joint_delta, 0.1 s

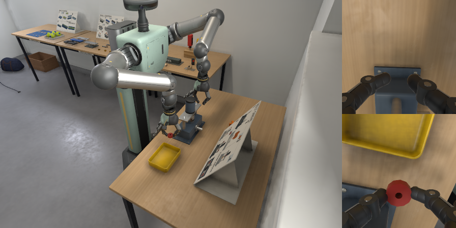R joints 118 59 -131 129 -69 1 -42, 397 -301 864, 0 0 -100, -95 -30 0, 24, tips 0 -22 144, 23 84 143, 0 20 146, -23 77 145. L joints 115 8 -113 108 -64 17 7, 445 -10 920, 0 0 -100, 100 -4 0, 20, tips 0 20 145, 23 -103 129, 0 -18 147, -23 -103 129. Torso joints 687. Base. Camera 838 -997 1625, -42 68 -60, 86 51 -3

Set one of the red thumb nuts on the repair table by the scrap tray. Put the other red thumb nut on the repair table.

R421507529483510448484485t500524489i500504497m500463480r500500500 L498500499500501498500499t500500500i500500500m500500500r500500500 T502 B500500500
